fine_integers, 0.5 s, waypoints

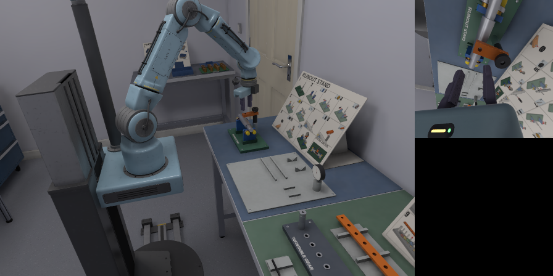R 526 178 175, 0 1 -100, 83 56 1, 37. Base. Camera 165 -891 611, 13 88 -46, 98 -19 -8
52554,17751,17519,14807,27699,122,3665,0,0,0

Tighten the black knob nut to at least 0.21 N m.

52982,17686,17811,4899,30991,81,3664,0,-7,-2
